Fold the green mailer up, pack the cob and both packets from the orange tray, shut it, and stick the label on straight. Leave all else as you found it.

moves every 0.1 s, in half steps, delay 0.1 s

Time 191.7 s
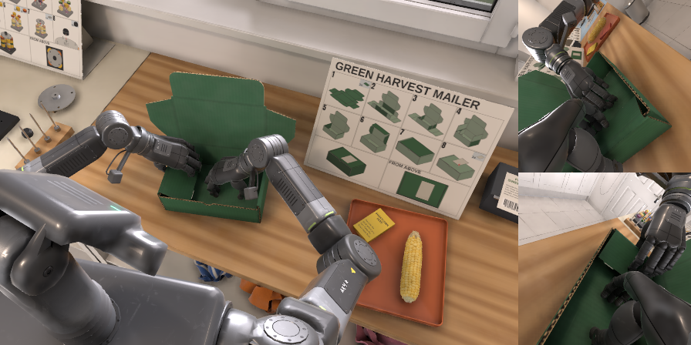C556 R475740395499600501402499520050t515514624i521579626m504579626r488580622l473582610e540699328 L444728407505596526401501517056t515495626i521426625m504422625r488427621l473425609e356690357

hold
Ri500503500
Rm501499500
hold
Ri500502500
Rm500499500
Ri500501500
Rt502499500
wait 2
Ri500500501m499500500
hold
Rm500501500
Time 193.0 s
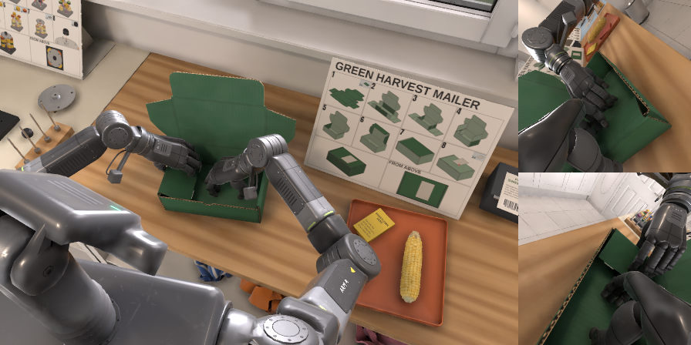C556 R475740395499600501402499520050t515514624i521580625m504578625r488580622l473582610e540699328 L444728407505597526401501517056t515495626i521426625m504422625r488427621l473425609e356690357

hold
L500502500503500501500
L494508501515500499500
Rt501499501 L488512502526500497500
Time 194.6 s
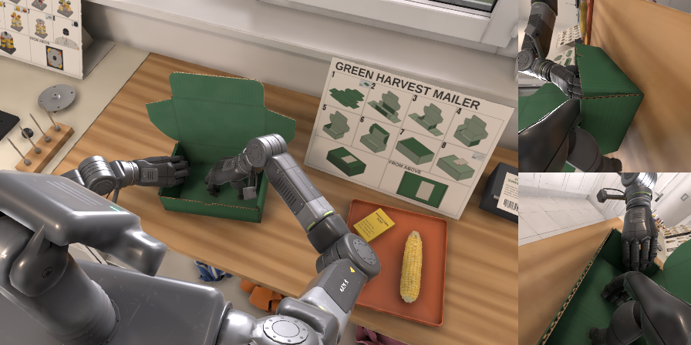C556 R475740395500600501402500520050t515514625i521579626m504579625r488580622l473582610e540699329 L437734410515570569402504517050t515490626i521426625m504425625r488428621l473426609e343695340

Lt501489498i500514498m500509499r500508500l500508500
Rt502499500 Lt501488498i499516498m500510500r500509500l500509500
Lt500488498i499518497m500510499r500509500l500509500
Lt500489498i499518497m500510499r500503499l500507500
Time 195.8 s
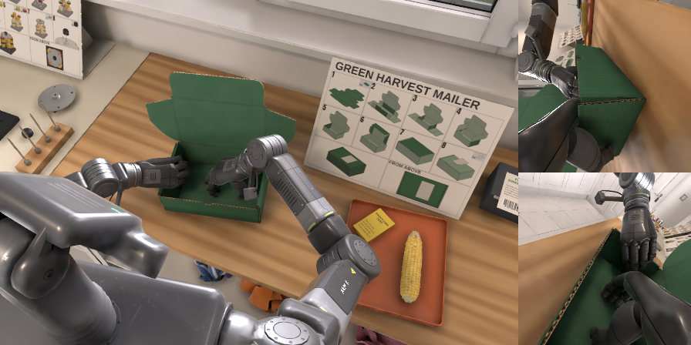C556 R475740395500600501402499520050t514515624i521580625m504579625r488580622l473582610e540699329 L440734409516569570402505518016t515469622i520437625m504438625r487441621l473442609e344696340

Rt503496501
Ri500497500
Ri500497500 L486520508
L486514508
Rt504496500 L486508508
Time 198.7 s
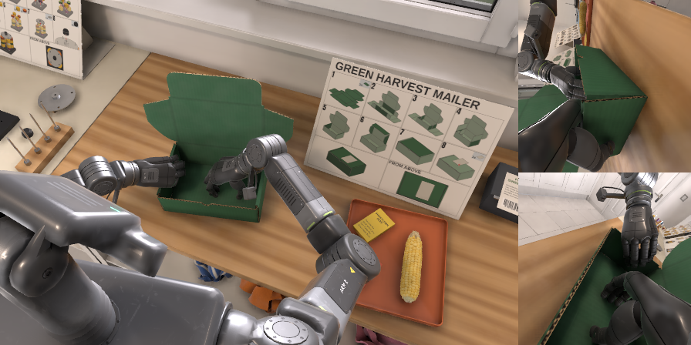C556 R475740395500600501402499520048t515516625i521579625m503579626r488580622l473582610e539699329 L438733409514571569402502517003t517465622i521447626m504446626r488445620l473446609e343695340

L493506508t499480492i499519492m501511494r500500501l502501499
Rt502490500m501501500 L490506507499496498500t498484494i499517493m501510495r500499501
Rt502489501 L489510508t498486495i500515494m501509495l501500500
L489518508t499487495r500501500l500499500
L488526507i498514494
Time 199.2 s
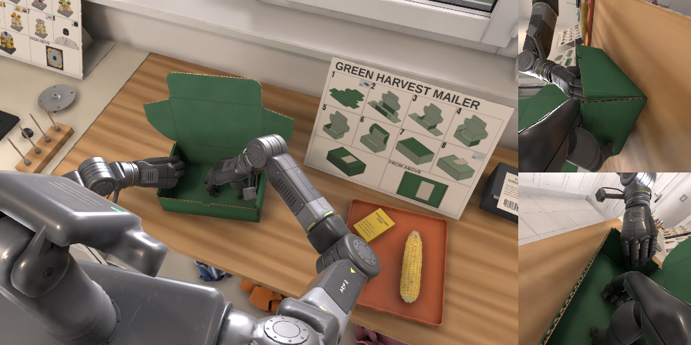C556 R475740395499600501402499520048t515516624i521579625m504579625r488580622l473582610e539699329 L438733409515570569402504517004t516465622i522447626m504446626r488444621l474445609e343695340

L489530508t499489496i499513495l500501499
Rt503488500i500501500 L489534508499498507500t502490497i498515494m501508497r500502499l499500500
Rt503487500 L489536508499498510500
L488538507497498511500
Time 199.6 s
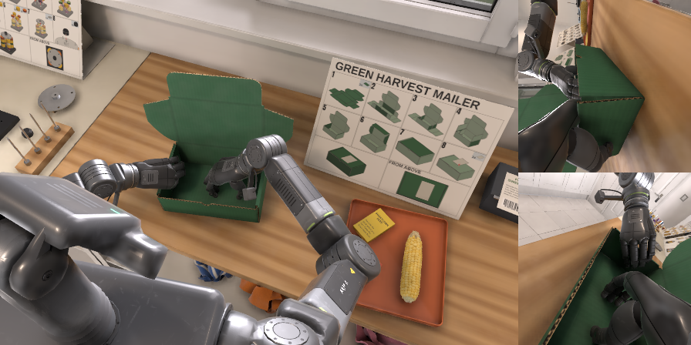C556 R475740395500600501402499520048t514517624i521580625m504580625r488580622l473582610e539699329 L438734409515569571401504517004t514465622i521446626m504446626r487444621l473444609e343696339

L488538507499498512500
Rt503488500m499499500 L489538508502498512500t503490497l500501500
Rt503488500 L489538508502498512500
L488538507503498514500
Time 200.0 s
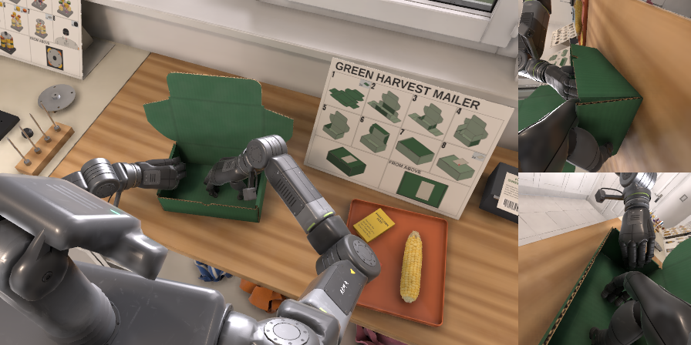C556 R475740395499600501402499520051t515514624i521580625m504580625r488580622l473582610e539699329 L438735409511571570401499517004t513466622i519446626m504446626r487445621l473444609e344696340

Rt503490500 L489536508503498514500l500501500
Rt501498500i500499500 L489534508502498512500
Rt500507500i500497500m500498500
Rt500513500i500494500m500497500 L486532508
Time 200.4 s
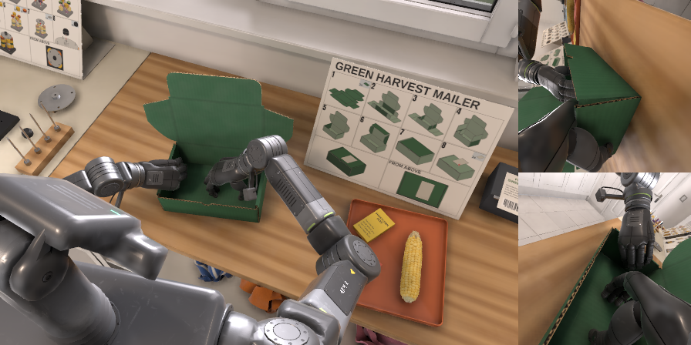C556 R475740395499600501402499520053t516511624i520580625m504579625r488580622l473582610e539699329 L438736409507571570402493517004t513466622i519446626m504447626r488446620l473445609e346697341

Rt500514499i500493499
Rt500512499
Rt500507500i501496500 Lt502494498i501509497m500504498
Rt500504500i501501501m501500500 Lt500499500i500501500m500501500
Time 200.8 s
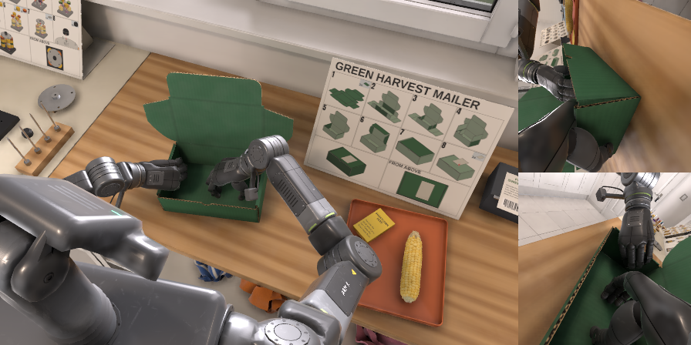C556 R476740395500600501402499520046t515516624i520577625m504577625r488580622l473582610e540699328 L438736409506571571402492517004t513466622i519447626m504447626r488446620l472445609e346697341

Rt500503500i500503501 Lt500501500i500499500m500499500r500499500l500499500
Rt500502500 L488530507502498504500t500501500i499499500m500499500r500498500l500498500
Rt500501500i500504500m500501500 Lt500502500i499496501m500498500r500497500l500497500
Lt500503500i499497500m500498500r500497500l500497500
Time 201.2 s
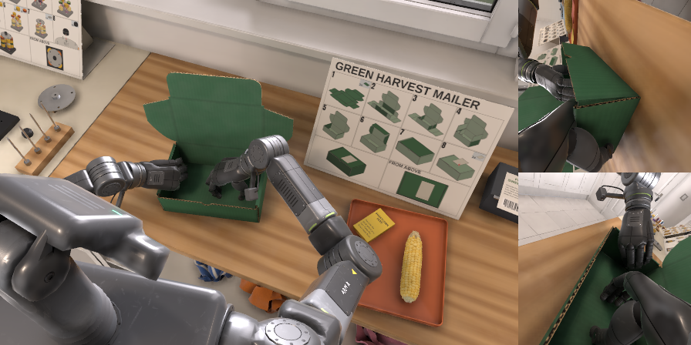C556 R476740395500600501402500520045t515516624i521574625m504578625r488580622l473582610e540699328 L438736409505572570402491516007t513467622i519445627m504445626r488445620l472445609e346697342

Lt501508501i500490498m500490500r500491501l500493500
Rt500500501i500504501 Lt501514501i501480497m501486498r500489501l500488500
Lt501518502i503476496m500485499r500484501l500485501
Lt501515501i503483499m500485500r500488501l499482500
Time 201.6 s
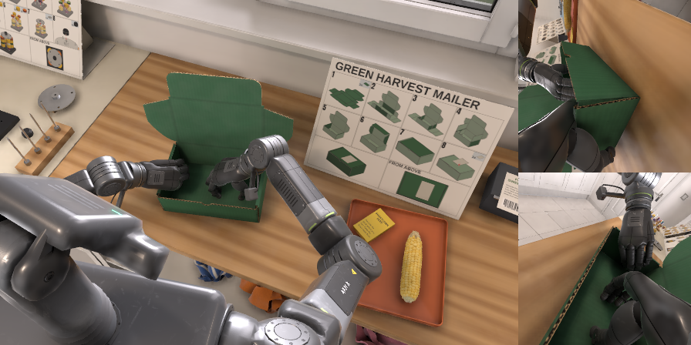C556 R476740395500600501402500520045t515516624i521574624m504578624r488580622l473582610e540699329 L437736409503572569402490515025t514475623i518435626m504436625r488436621l472436609e347697342

Ri500505501 Lt501507501i502495501r500489500l500487500
Lt501501500
Lt500497500
Lt500497500
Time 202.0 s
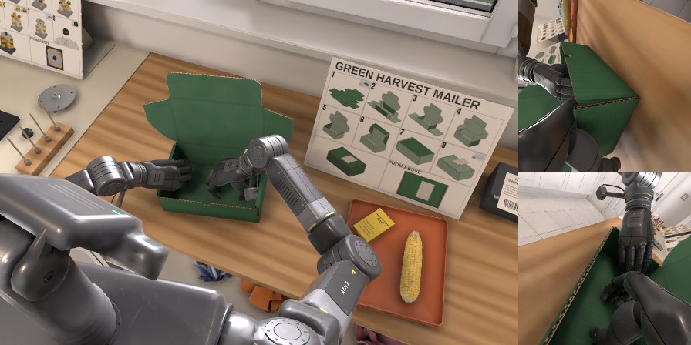C556 R476740395500600501402500520045t515516624i521574625m504578625r488580622l473582610e540699329 L437736409503572569402490515053t515489624i521420625m504421625r487421622l472418610e347697342

L490522507
L493512508505504497500
L496502509505504493500
L498492508505502484500
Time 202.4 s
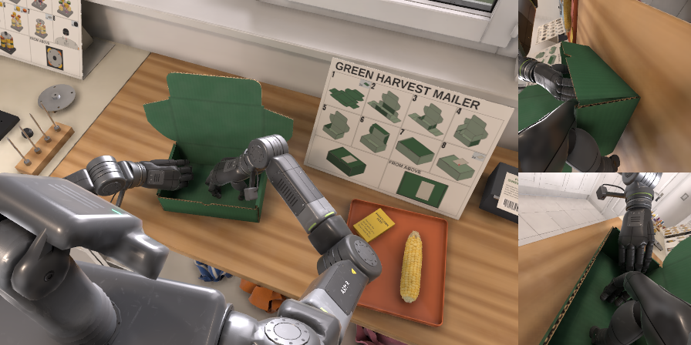C556 R476740395500600500402500520045t516515624i521574625m504578625r488580622l473582610e540699329 L437736409504572569402490515050t515486624i521420626m504421625r487420621l472418610e347697342

L497482506499502480500
Rt499500500 L498470501484502488500
L499456498473502496500
L502444495465502503500
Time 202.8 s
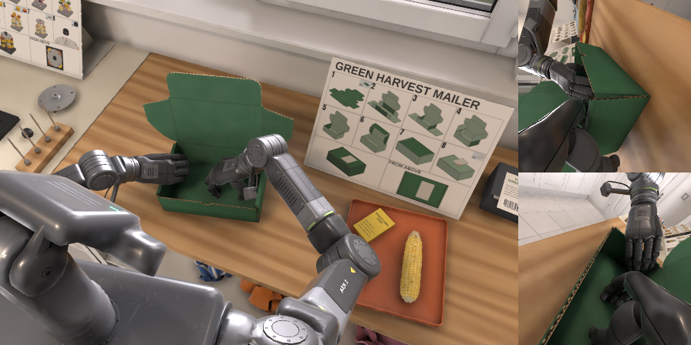C556 R475740395500600500402500520046t516514624i521574625m504578625r488580622l473582610e540699329 L437731409510576564401500515050t515486624i521420626m504421625r487420621l472418610e344694342

L502434495462500505500
L501430490462500505500
L500430487463500506500
L498428483461500507500
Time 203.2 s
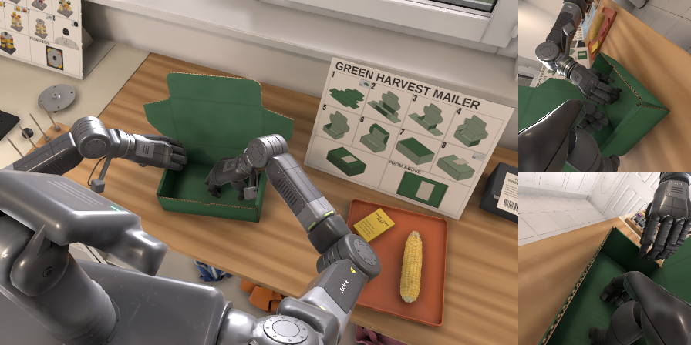C556 R475740395500600500402500520046t516515624i521574625m504579625r488580622l473582610e540699328 L436720407508589545401501516050t515486624i521420626m504421625r487420621l472418610e346687351

L494430480461500507500
L488432477462500505500
L478440480465496503500
L465450489473486496500
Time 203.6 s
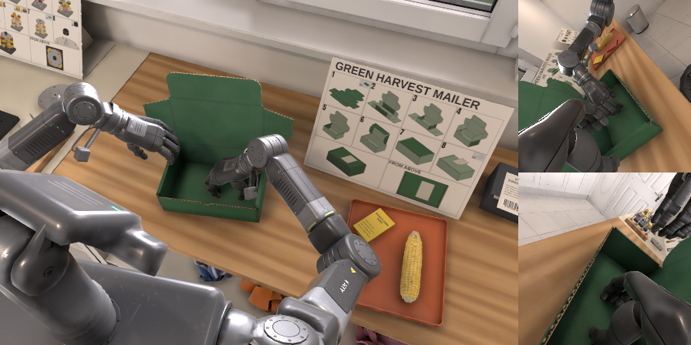C556 R475740395500600500402500520046t516515624i521574625m504579625r488580622l473582610e540699328 L434704401503599516401500516050t515486624i521420626m504421625r487420621l472418610e349680358

L458464498480474493500
L457478500488468491500
L462486502493464492500
L465492503495462496500
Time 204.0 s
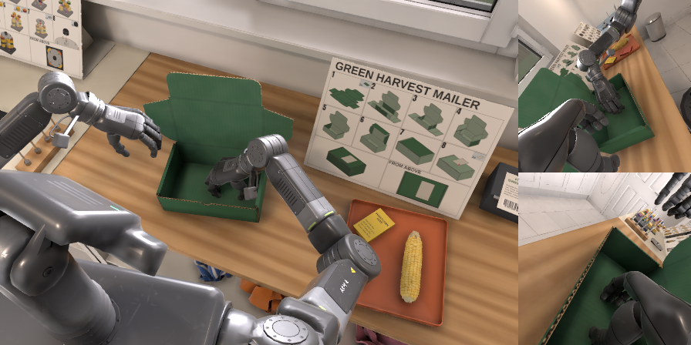C556 R475740395500600500402500520046t516515624i521574625m504579625r488580622l473582610e540699328 L425697400506600504400506496050t515486624i521420626m504421625r487420621l472418610e343676355

L468494504496462497500
L469496505498462496500
L471496504498462496500e463476465
L471498504499462498500
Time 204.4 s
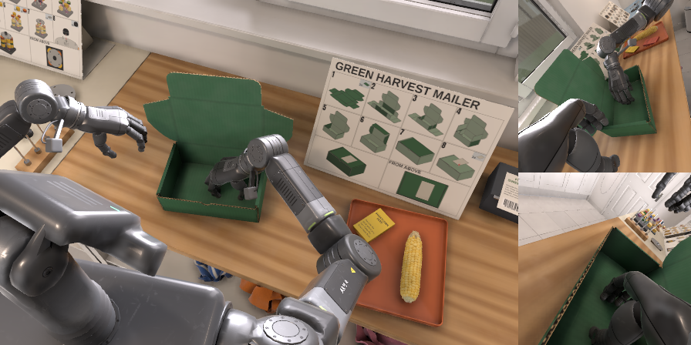C556 R475740395500600500402500520046t516515624i521574625m504579625r488580622l473582610e540699328 L419696400508600503404508472050t515486624i521420626m504421625r487420621l472418610e335673348

L475498504500468500500
L486500503500482500500
hold
hold
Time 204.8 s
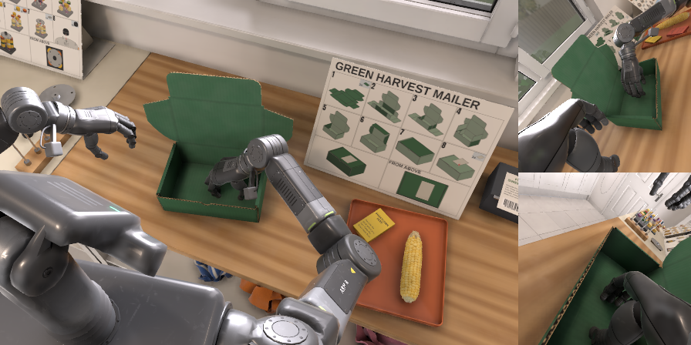C556 R475740395500600500402500520046t516515624i521574625m504579625r488580622l473582610e540699328 L413696401508600505413509452050t515486624i521420626m504421625r487420621l472418610e329669342

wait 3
L504500503
hold
L502500504
hold
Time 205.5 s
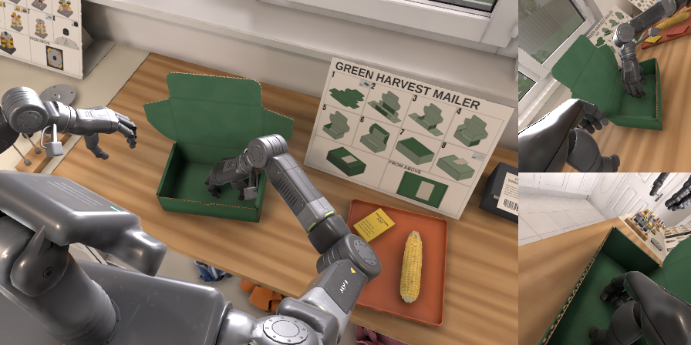C556 R475740395500600500402500520046t516515624i521574625m504579625r488580622l473582610e540699328 L413696401508600505413509452050t515486624i521420626m504421625r487420621l472418610e329669342

hold
R505478497
R507432496t499498501i500507501m500503501r500502500l499502500
R507394496t500495500i500507500m500505500r500505500l499504500
R514386488t500494500i500506500m500506500r500506500l500505500
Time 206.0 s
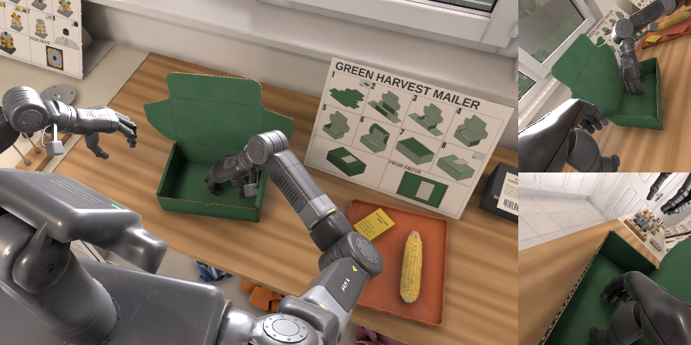C556 R476734395500600500402500520050t515514625i521579626m504579625r488580622l473583610e541697329 L413696402508600505413509452050t515486624i521420626m504421625r487420621l472418610e330669342

R528392480
R542400473i500502500
R566420462
R585442455498502501500l500501499
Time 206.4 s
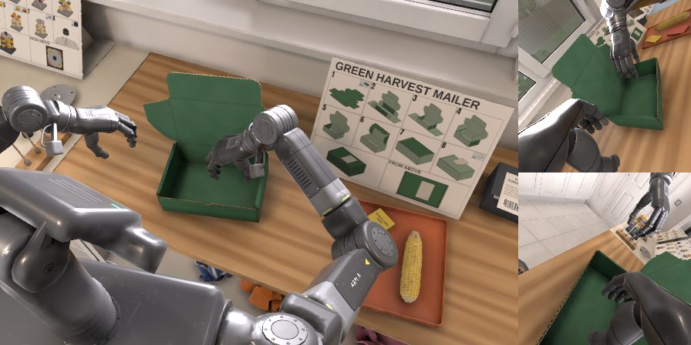C556 R481712391500600500402500520061t515509625i521585626m504585625r488586622l473588610e548690331 L413696402508600505413509452050t515486624i521420626m504421625r487420621l472418610e329669342

R597464448498504501500
R599476444500504500500l499500500e573482433
R600480446499504498500
R601482448497504499500
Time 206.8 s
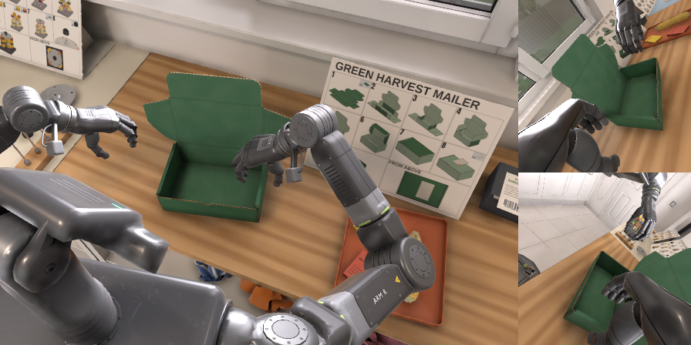C556 R499703381499600501403499522062t515508625i521585626m504585625r488586622l473588609e562686320 L414696402508600505413509452050t515486624i521420626m504421625r487420621l472418610e329669342

R600488449498504501500
R600492449498504501500
R601494450499504498500
R602496454499504498500
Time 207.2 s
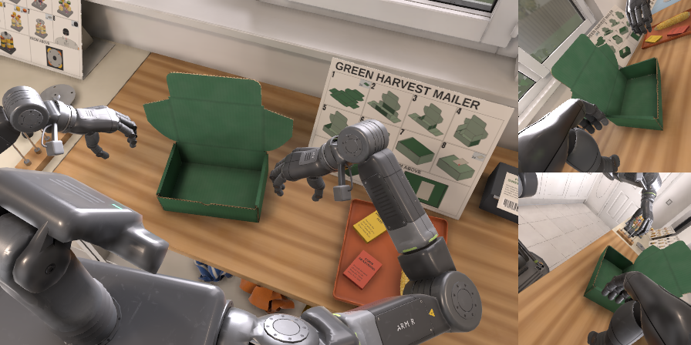C556 R520700369499600500403499526062t515508625i521585626m504585625r488586622l472588610e574681302 L414696402508600505413509452050t515486624i521420626m504421625r487420621l472418610e329669342

R605502455500504500500
R606506457498504501500
R605508459497504499500
R602508461499504498500
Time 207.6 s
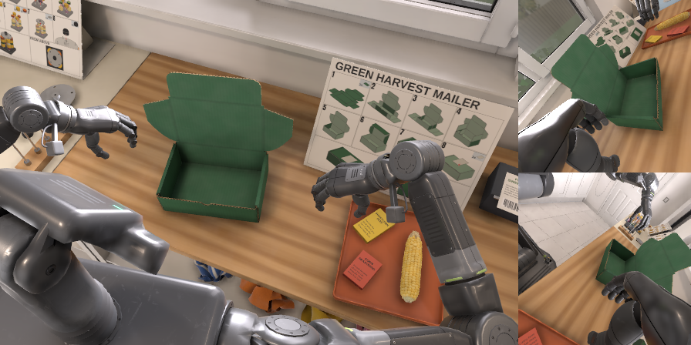C556 R539700360499600501404499528062t515508625i521585626m504585625r488586622l472588610e582674284 L414696402508600505413509452050t515486624i521420626m504421625r487420621l472418610e329669342

R603508460500504500500
R604508457500504500500
R604514457
R601522459499502498500
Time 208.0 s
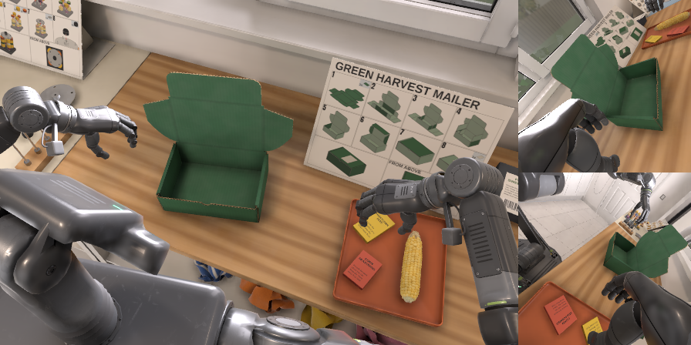C556 R564702350499600500405499531062t515508625i521585626m504585625r488586622l472588610e585663270 L414696402508600505413509452050t515486624i521420626m504421625r487420621l472418610e329669342

R588540466499504498500
R570558474e501484488
R542576484
R516576496
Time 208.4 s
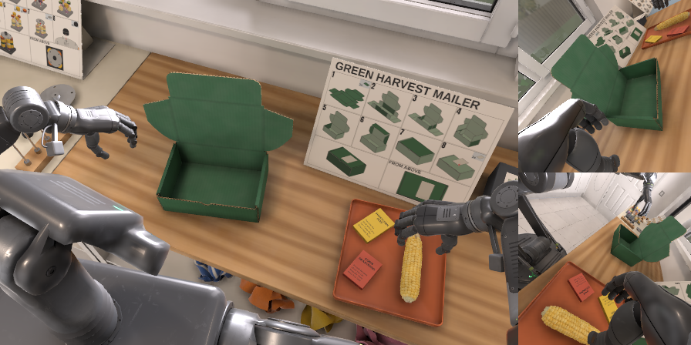C556 R582710342499600500406499533062t515508625i521585626m504585625r488586622l472588610e586656265 L414696401508600505413509452050t515486624i521420626m504421625r487420621l472418610e329669342

R498550501
R496518502
hold
hold
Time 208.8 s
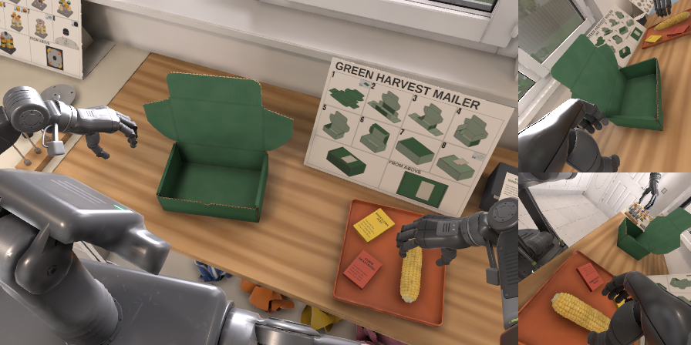C556 R585721342499600500406499533062t515508625i521585626m504585625r488586622l472588610e585661266 L414696402508600505413509452050t515486624i521420626m504421625r487420621l472418610e329669342

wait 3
R498498501
hold
hold
R498498501
hold
R496514502500498500500
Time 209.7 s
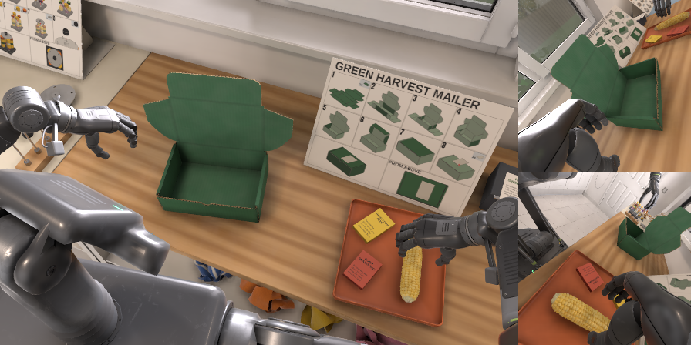C556 R584721342500600500406500533062t515508625i521585626m504585625r488586622l472588610e585661266 L414696401508600505413509452050t515486624i521420626m504421625r487420621l472418610e330669342

R494542501500494500500
R494560501500494500500
R496556500500496500500
R497542499
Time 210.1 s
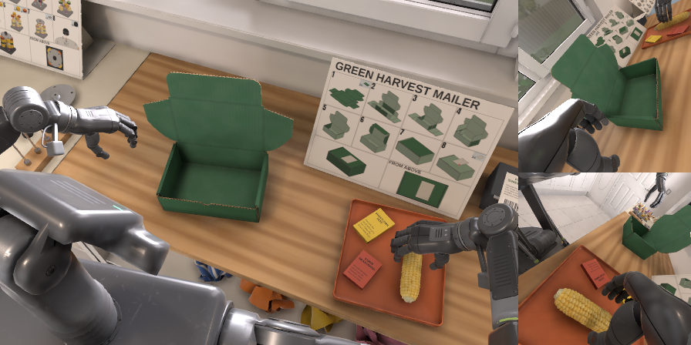C556 R583730342499600500405499530062t515508625i521585626m504585625r488586622l472588610e584666268 L414696401508600505413509452050t515486624i521420626m504421625r487420621l472418610e329669342

R497530499
R497520499
hold
hold
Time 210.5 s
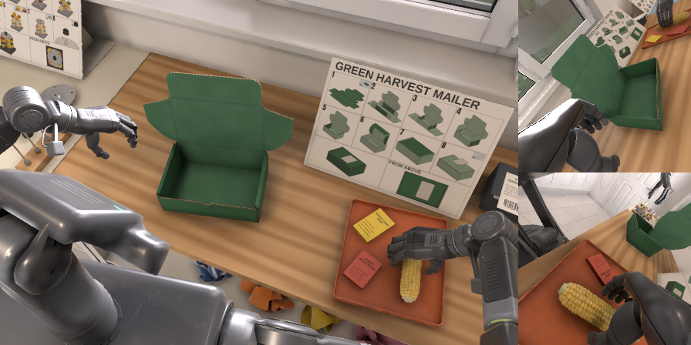C556 R583736342499600500405499530062t515508625i521585626m504585625r488586622l472588610e583670269 L414696401508600505413509452050t515486624i521420626m504421625r487420621l472418610e329669342

hold
Rt500505500i500495500m500495500r500495500l500496500
hold
Rm500495500r500495500l500497499
Rt500504500i500495500m500495500r500495500l500497499
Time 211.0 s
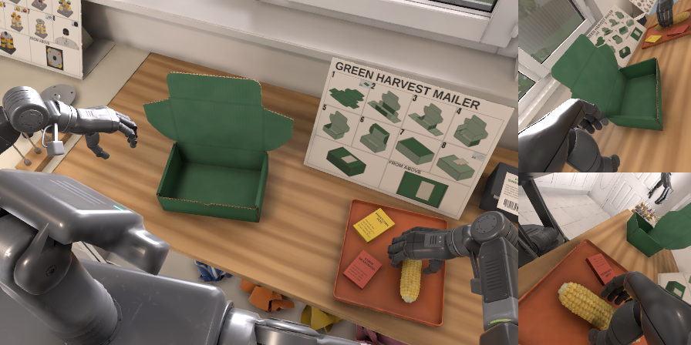C556 R583736342499600500405499530053t515512625i521581626m504581625r488582622l472584610e583670269 L414696401508600505413509452050t515486624i521420626m504421625r487420621l472418610e329669342

Rt500504500i500495500m500495500r500495500l500496500
Rt500504500i500495500m500495500r500495500l500494500
Rt500504500i500495500m500495500r500495500l500494500
Rt500504500i500494500m500495500r500495500l500495500
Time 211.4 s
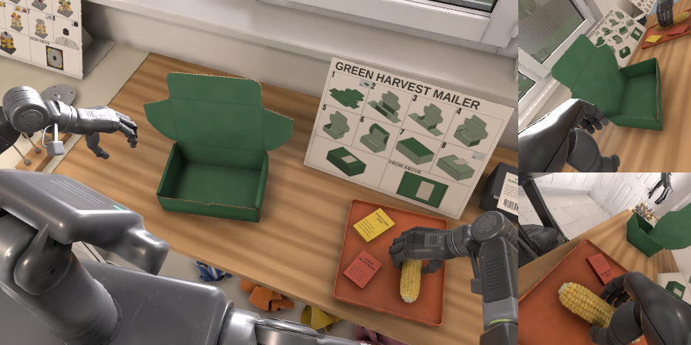C556 R583736342499600500405499530043t515517625i521575626m504575625r488576622l472578609e583670269 L414696401508600505413509452050t515486624i521420626m504421625r487420621l472418610e329669342

Rt500504500i500494500m500495500r500495500l500494500
Rt500501500i500494500m500495500r500495500l500495500
Rt500501500i500498500m499500500r500494500l500494500
Rt500510498i500496498m500500499
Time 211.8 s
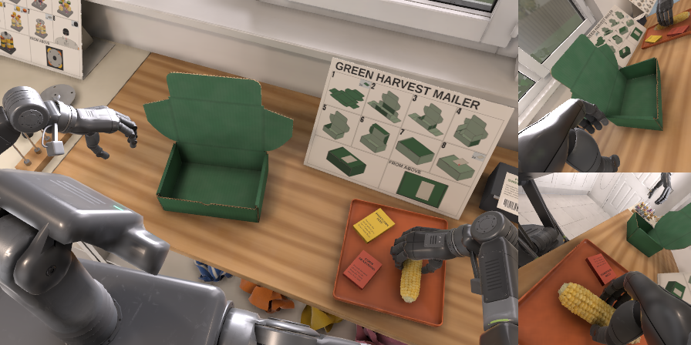C556 R583736342499600500405499530037t515518625i521570626m504570625r488570622l472572609e583670269 L414696401508600505413509452050t515486624i521420626m504421625r487420621l472418610e329669342

Rt501520496i500493498m500498499r500498500
Rt501524494i500489497m500495499r500497499
hold
Rt500522495i500487497m500494499l500498500
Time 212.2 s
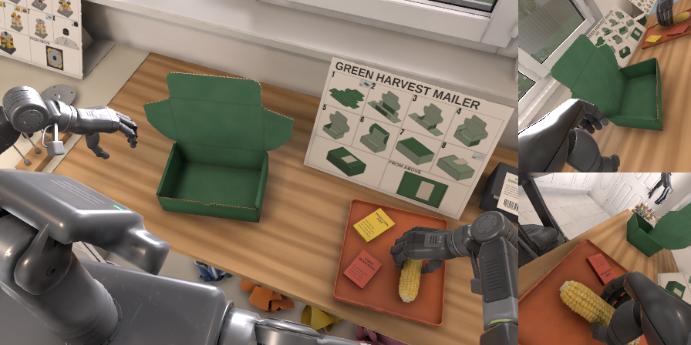C556 R583736342499600500405499530034t516521624i521570625m504570625r487569622l472568609e583670269 L414696401508600505413509452050t515486624i521420626m504421625r487420621l472418610e330669342

hold
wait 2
R499476498
R499450498
R500418500
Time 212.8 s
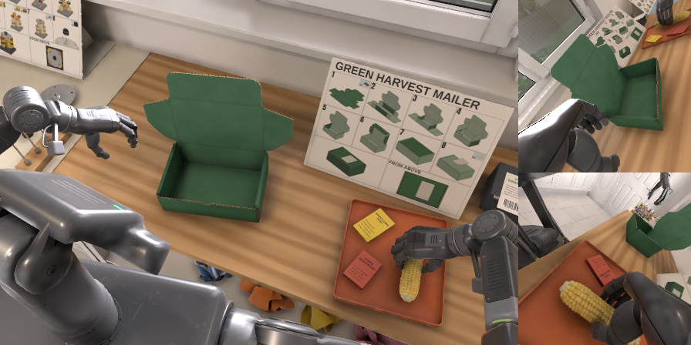C556 R583735342499600500405499530034t516520624i521570625m504570625r487569622l472566609e583670269 L414696402508600505413509452050t515486624i521420626m504421625r487420621l472418610e330669342

R496398502
R489390506500506500500
R476400511501512502500
R455428522502522504500
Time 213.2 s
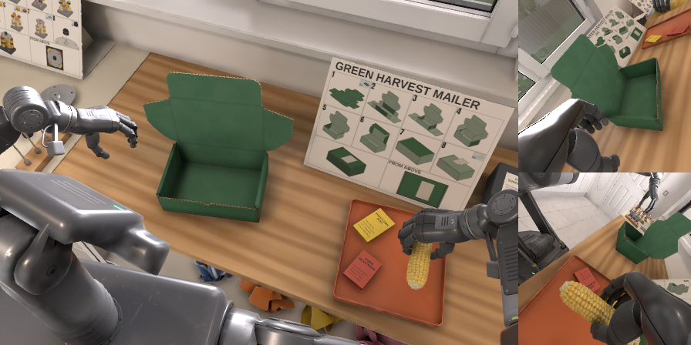C556 R582713343499600500405499532034t516520624i521570625m504570625r487569622l472566609e585660266 L414696401508600505413509452050t515486624i521420626m504421625r487420621l472418610e330669342

R436458532503532505500
R428476534501538506500
R426480535503540505500
R427484537505538504500
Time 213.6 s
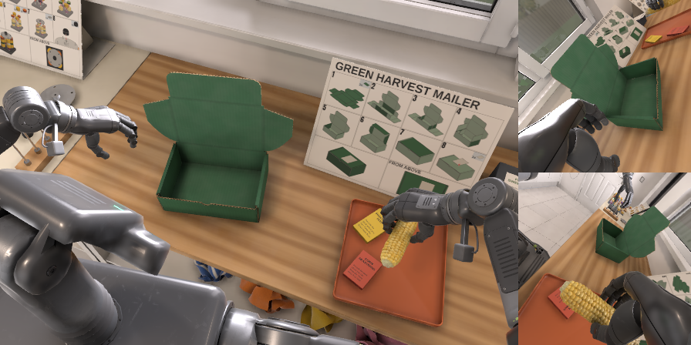C556 R569705350497600502415496553034t516520624i521570625m504570625r487569622l472566609e586651263 L414696401508600505413509452050t515486624i521420626m504421625r487420621l472418610e330669342

R426488540505538504500
R424490541506540506500t499522495i499487497m501494498
R423490542506540506500
R421492543505538504500
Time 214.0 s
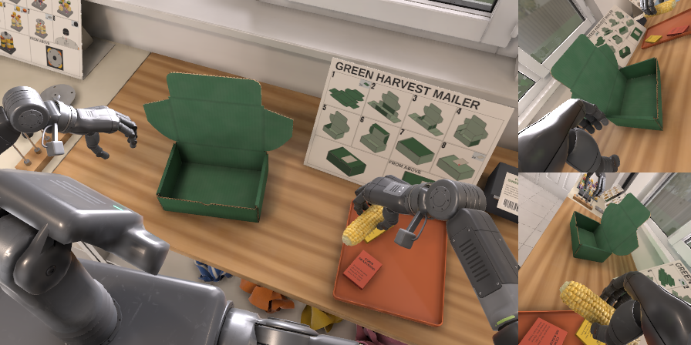C556 R554703358495600506434492575034t516520624i521570625m504570625r487569622l472566609e586650263 L414696401508600505413509452050t515486624i521420626m504421625r487420621l472418610e330669342

R421494547506538503500e494572540
R424496545506540503500e489572547
R428496543506540503500e484574554
R431498544506540503500
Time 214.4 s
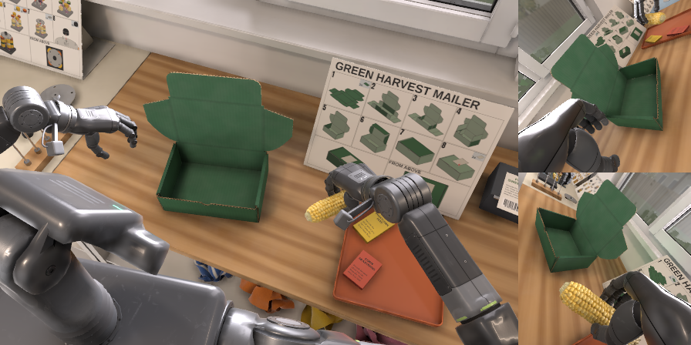C556 R538702368495599511457488590034t515520625i521569625m504569625r487569622l472566609e585665271 L414696402508600505413509452050t515486624i521420626m504421625r487420621l472418610e330669342

R432498546505538502500
R428496548505538502500
R420496550507538501500
R411496550509536500500
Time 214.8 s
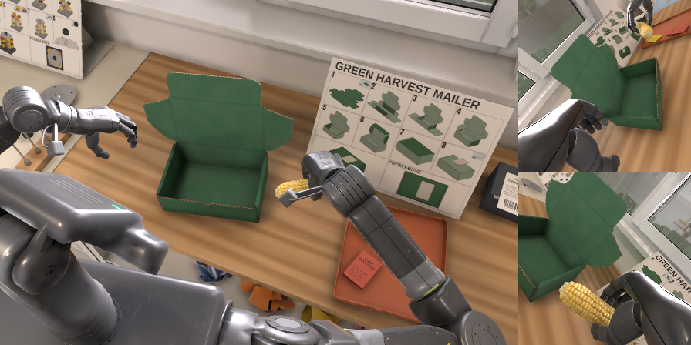C556 R523702378497599516484484597034t515520625i521569625m504569625r487569622l472566609e578682287 L414696402508600505413509452050t515486624i521420626m504421625r487420621l472418610e330669342

R404498549509532500500
R398502543510526501500
R396506538509520500500
R398510534511516499500
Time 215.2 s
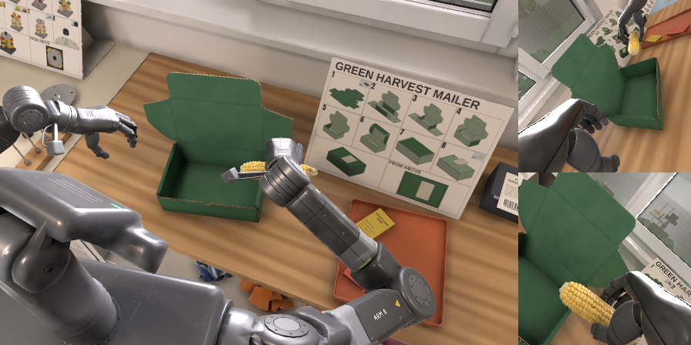C556 R503702389500597522505478597034t515520625i521569625m504569625r487569622l472566609e560696310 L413696402508600505413509452050t515486624i521420626m504421625r487420621l472418610e330669342

R398512534511512499500
R396518531511510499500e409520554
R399522527511508499500e413516545
R406524523511506499500e421514531
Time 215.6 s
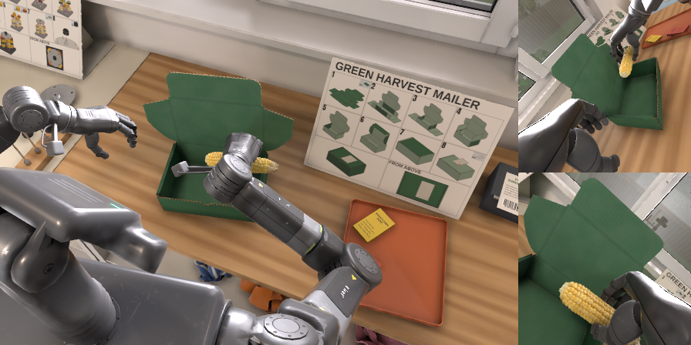C556 R481706398504596529513470595034t515520625i521569625m504569625r487569622l472566609e540702325 L413696402508600505413509452050t515486624i521420626m504421625r487420621l472418610e330669342

R419522519509502500500
R453510509
R487502500503500501500
hold
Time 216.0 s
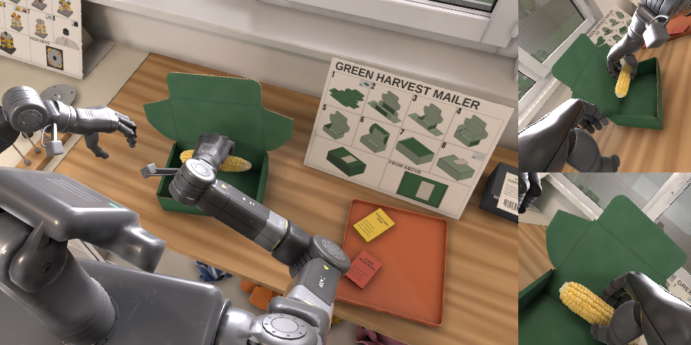C556 R467710402505594534515466593034t515520625i521569625m504569625r487569622l472566609e527704330 L413696402508600505413509452050t515486624i521420626m504421625r487420621l472418610e330669342

R503498496
hold
hold
hold
R503498496
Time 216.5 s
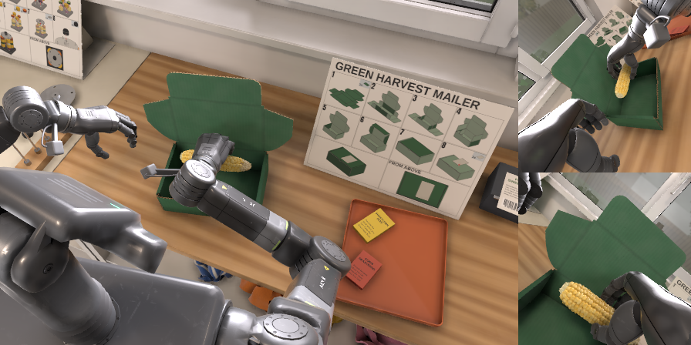C556 R468710402505594534515466593034t515520625i521569625m504569625r487569622l472566609e527704330 L413696402508600505413509452050t515486624i521420626m504421625r487420621l472418610e330669342

hold
hold
hold
R503530510485500501500
